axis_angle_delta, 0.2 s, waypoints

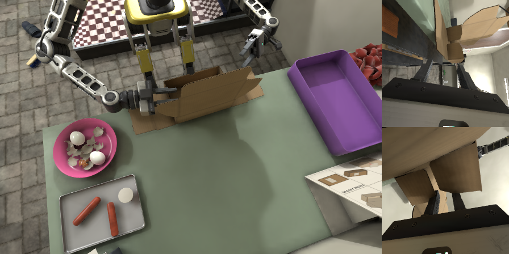R 447 -55 874, 12 99 -7, -98 13 13, 29. L 325 281 816, 57 -81 -13, -23 -31 92, 60. Base. Camera 793 -127 1498, -32 14 -94, 29 96 4

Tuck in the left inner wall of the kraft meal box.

right position: 0.0 -0.1 -0.9; rotation: -0.89 0.45 -0.09 0.9; gripper: 3.0
left position: -0.2 1.3 -7.1; rotation: -0.62 0.45 0.64 22.8
base: 0.0 0.0 0.0
